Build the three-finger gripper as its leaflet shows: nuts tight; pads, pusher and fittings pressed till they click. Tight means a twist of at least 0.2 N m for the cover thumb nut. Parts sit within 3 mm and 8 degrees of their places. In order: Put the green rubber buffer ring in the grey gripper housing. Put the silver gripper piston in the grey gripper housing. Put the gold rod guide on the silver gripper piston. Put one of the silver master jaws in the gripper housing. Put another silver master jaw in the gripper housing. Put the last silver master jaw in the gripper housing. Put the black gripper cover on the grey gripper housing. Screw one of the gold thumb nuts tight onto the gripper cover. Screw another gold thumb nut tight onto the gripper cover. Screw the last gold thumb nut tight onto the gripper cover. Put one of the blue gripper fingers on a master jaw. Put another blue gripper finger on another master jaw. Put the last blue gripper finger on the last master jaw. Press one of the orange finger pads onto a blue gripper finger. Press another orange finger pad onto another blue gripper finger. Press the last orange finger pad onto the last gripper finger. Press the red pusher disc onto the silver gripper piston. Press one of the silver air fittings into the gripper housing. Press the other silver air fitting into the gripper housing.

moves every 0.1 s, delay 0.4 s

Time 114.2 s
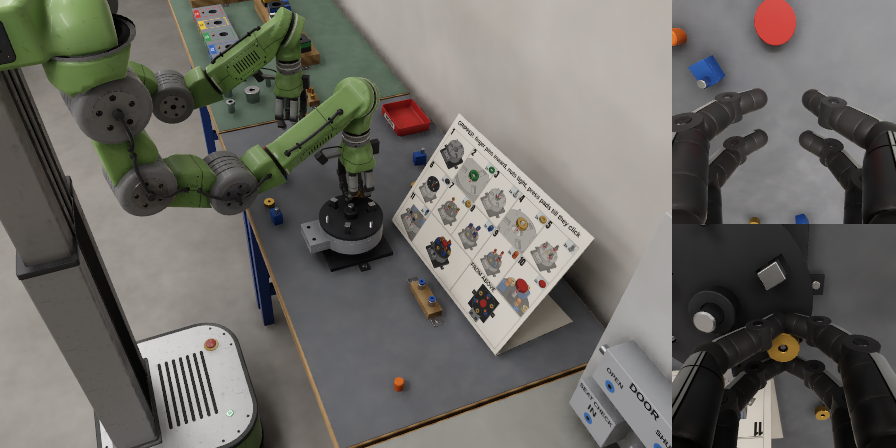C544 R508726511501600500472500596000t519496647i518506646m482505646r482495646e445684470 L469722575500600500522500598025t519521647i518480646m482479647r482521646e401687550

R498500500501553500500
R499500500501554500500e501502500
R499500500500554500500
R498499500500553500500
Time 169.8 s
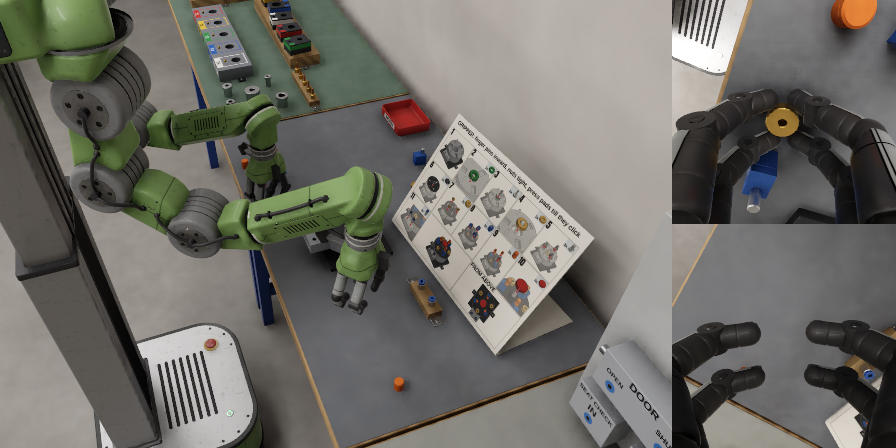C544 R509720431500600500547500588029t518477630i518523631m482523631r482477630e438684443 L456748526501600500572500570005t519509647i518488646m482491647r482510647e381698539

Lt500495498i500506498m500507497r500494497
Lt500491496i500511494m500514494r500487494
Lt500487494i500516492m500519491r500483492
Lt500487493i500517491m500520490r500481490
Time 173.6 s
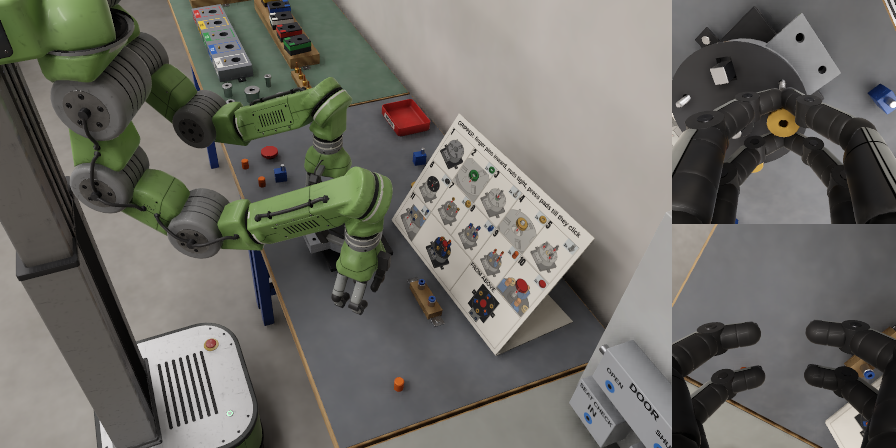C544 R509720431500600500547500588029t518477630i518523631m482523631r482477630e437684443 L494719496500600500406500534000t519503646i518493646m482495647r482506647e425682521

L497508494
L498508498
L499508501
L499506502
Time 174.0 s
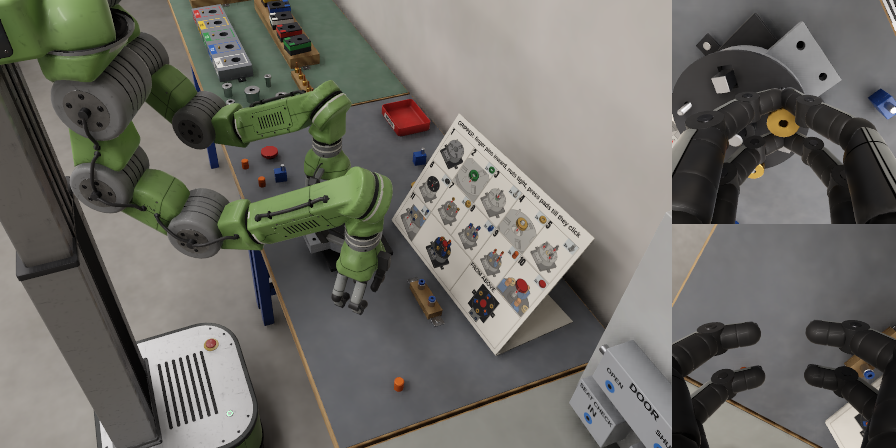C544 R509720431500600500547500588029t518477630i518523631m482523631r482477630e437684443 L493720494500600500406500534000t519503646i518493646m482495647r482506647e425683520

L499503501
hold
hold
Lt499491496i500513494m500514493r500486493
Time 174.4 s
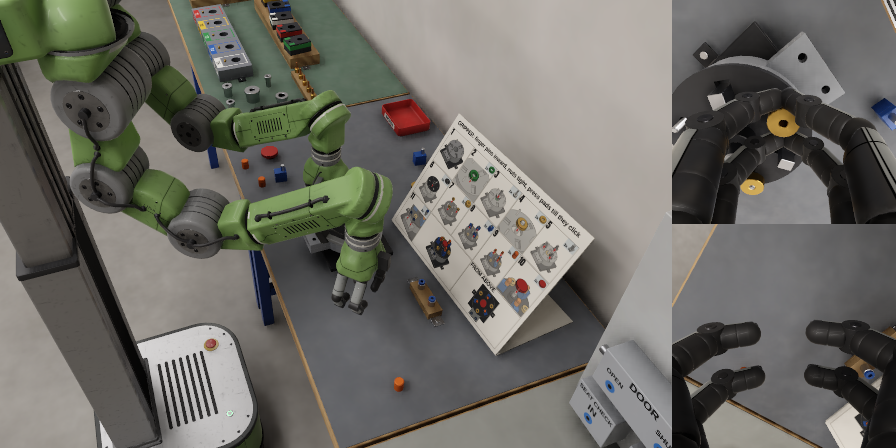C544 R509720431500600500547500588029t518477630i518523631m482523631r482477630e437684443 L493723492500600500406500534000t519503646i518493646m482495647r482506647e424684520

L499499501500499499500
L498500501500492499500
L498500501500485500500
L499501501499481500500t499492496i500512495r500487494
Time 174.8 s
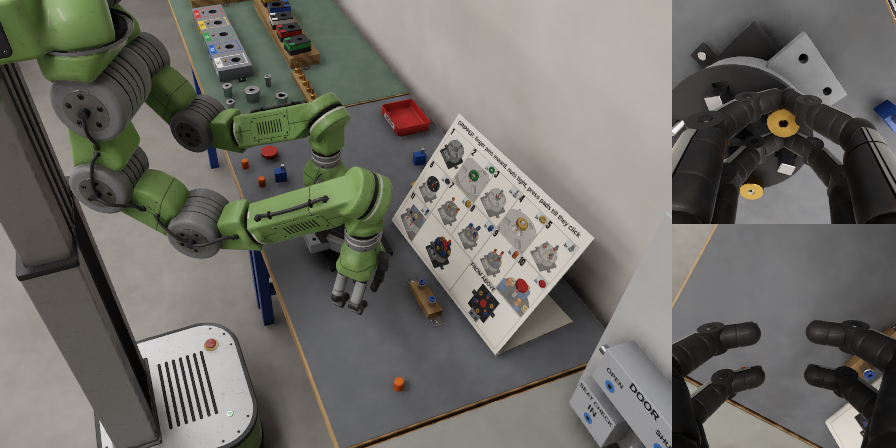C544 R509720431500600500547500588029t518477630i518523631m482523631r482477630e437684443 L493725492500600500406500534000t519503646i518493646m482495647r482506647e424684520

L499501500499481500500m500513494
L499502501500481500500
L499501501500481500500
L499501501500481500500i500512494m500514493
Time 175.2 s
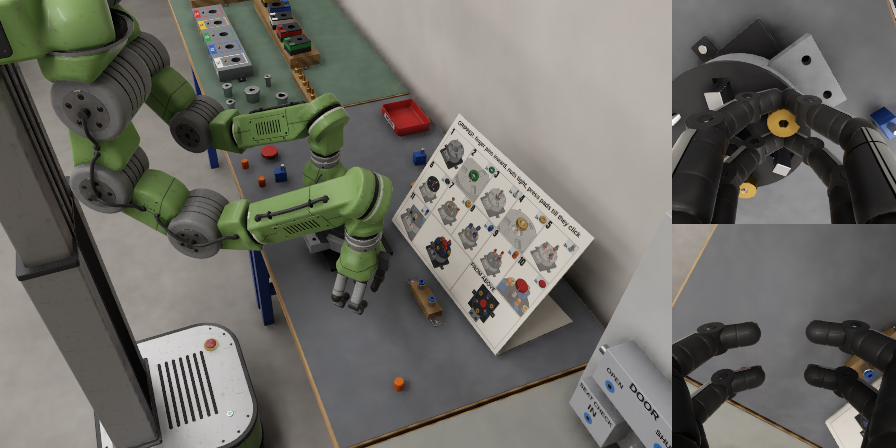C544 R509720431500600500547500588029t518477630i518523631m482523631r482477630e438684443 L493725492500600500403500524000t519504647i518493646m482495647r482506647e424684520

L499502501500483500500t500489494i500514493m500516492r500485492
L499501501500497500500t500490495i500512494m500514493r500486493
L498500501500514500500t500489494i500514493m500517491r500484492
L498500501500534500500t499487494i500517492m500519490r500481491
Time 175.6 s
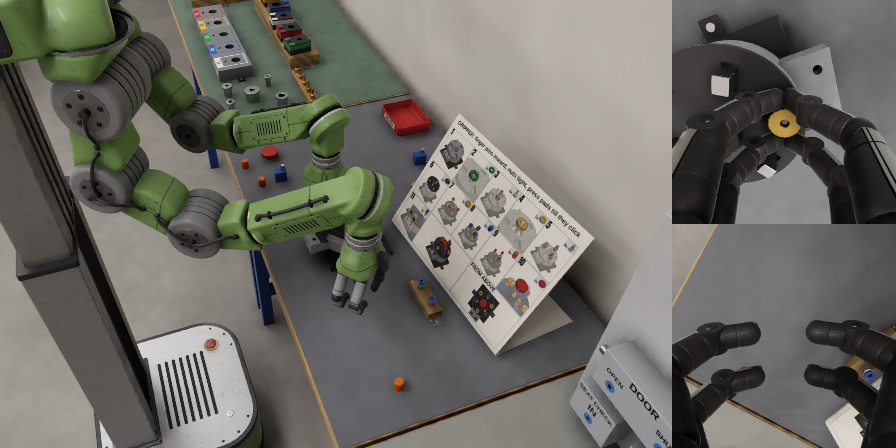C544 R509720431500600500547500588029t518477630i518523631m482523631r482477630e437684443 L493726492500600500400500497000t519504647i518493646m482495647r482506647e424685520

L498500501500548500500t499486493i500519490m500521489r500479489
L498500501500554500500t499488494i500517491m500519490r500481490
L499500502500555499500t499486493i500519490m500521489r500480489
L499500502500555499500t499487493m500520489
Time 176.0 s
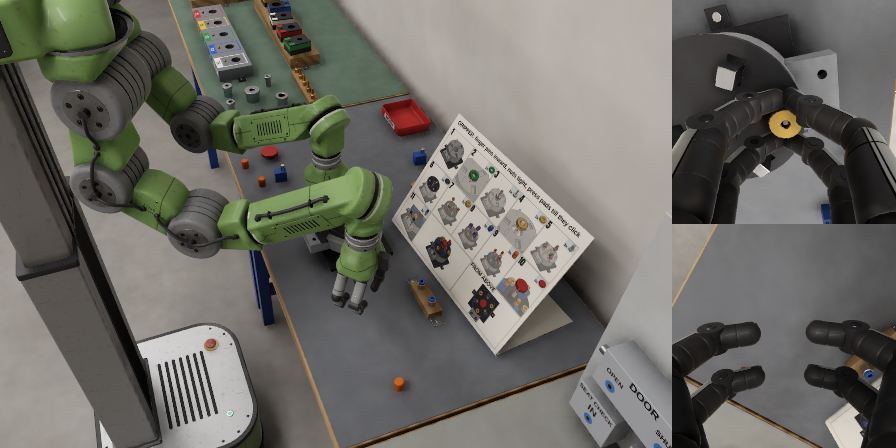C544 R509720431500600500547500588029t518477630i518523631m482523631r482477630e438684443 L493726492500600500400500492000t519504646i518493646m482495647r482506646e424685520

L499500502500555500500t499486493m500521489
L499500501501555500500t499488493m500520489
L499500501501555500500
L499499501500555500500
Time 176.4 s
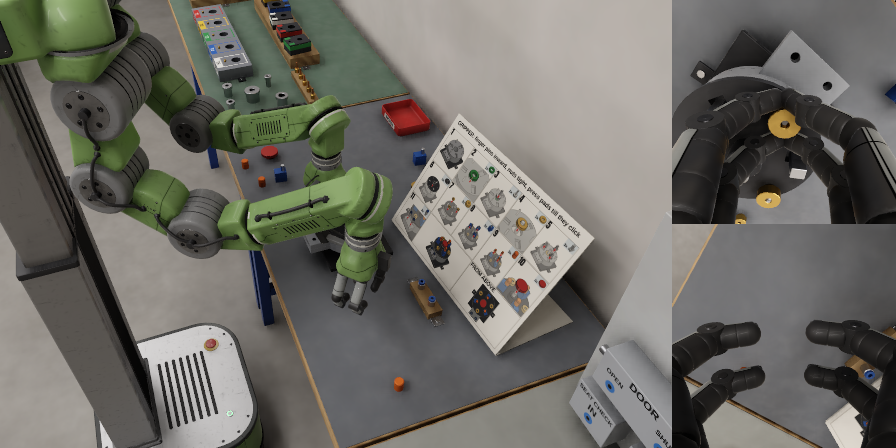C544 R509720431500600500547500588029t518477630i518523631m482523631r482477630e437684443 L493726492500600500420501560000t519503646i518493646m482495647r482506647e423684520

L499499502500556500500m500521489
L499500502500556499500
L499500501500555499500
L498500501500555500500
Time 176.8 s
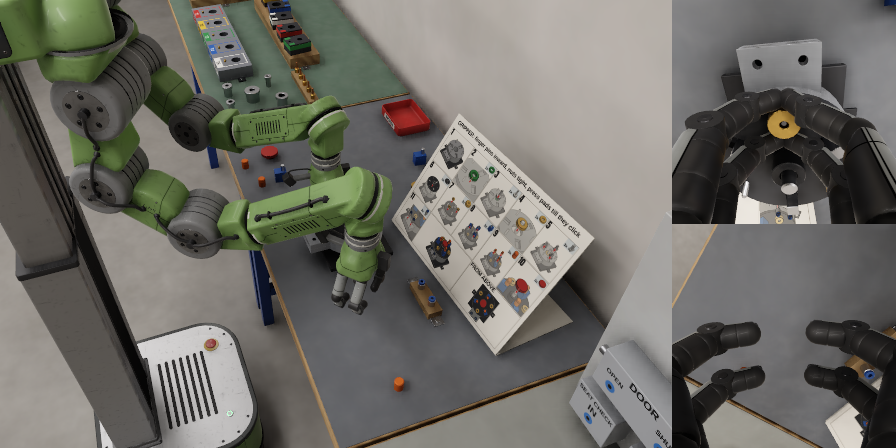C544 R509720431500600500547500588029t518477630i518523631m482523631r482477630e438684443 L493726492500600500486500599000t519503646i518492646m482495647r482506646e423684520

L499500501500555500500
L499499501500556500500
L498499502501555499500
L498499501501555499500
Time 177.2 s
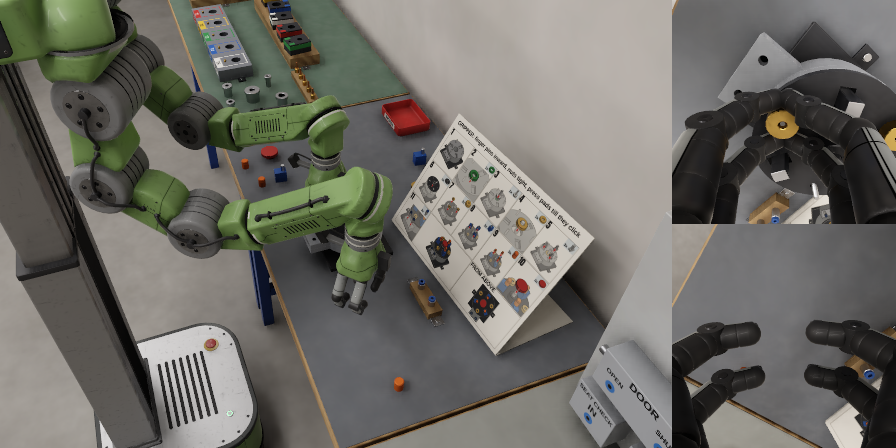C544 R509720431500600500547500588029t518477630i518523631m482523631r482477630e438684443 L493726492501600499561500579000t519503646i518492646m482495647r482506646e423683520

L499499501500555500500
L499499502500555500500t500487493
L499499501500555500500
L499499501500556499500
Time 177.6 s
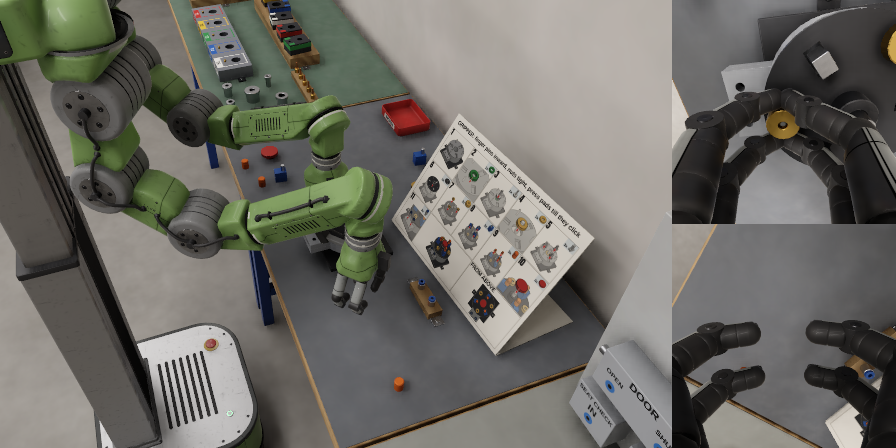C544 R509720431500600500547500588029t518477630i518523631m482523631r482477630e438684443 L493726492500600500599500512000t519503646i518493646m482495647r482506646e422681520

L499499501500556499500
L499499501500555499500
L499499501500555500500
L499499501500555500500
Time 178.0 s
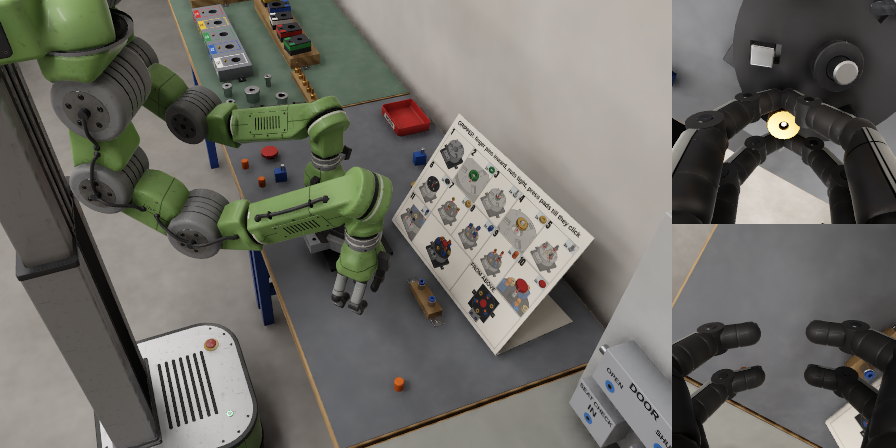C544 R509720431500600500547500588029t518477630i518523631m482523631r482477630e437684443 L492726492500600500579500438000t519503646i518493646m482495647r482506646e422679520

L499499501500555500500
L499499501500555499500r500479489e500497500
L500500501500554499500
L500500501500543500500
